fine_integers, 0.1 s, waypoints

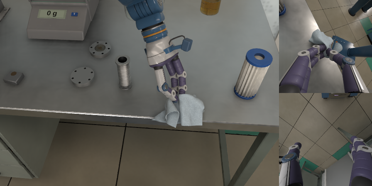R 659 -225 92, 0 0 -100, 0 100 0, 126, tips 0 -75 146, 12 74 147, -12 74 147. L 571 249 53, -9 -60 -79, -93 -24 28, 0, tips 0 8 146, 12 -6 147, -12 -5 147. Camera 252 -32 565, 38 52 -77, 78 -63 -4
65887,-22490,9175,0,-31375,0,12610,0,-7488,14559,1152,7361,14675,-1151,7361,14675,57136,24920,5271,20725,-14570,3890,0,0,824,14605,1152,-571,14716,-1151,-530,14746

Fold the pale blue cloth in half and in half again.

65967,-22476,9148,0,-31395,-1,12610,0,-7487,14560,1152,7360,14675,-1152,7360,14675,57552,25215,5160,22433,-13648,2791,0,0,50,14290,1151,-63,14509,-1151,95,14504
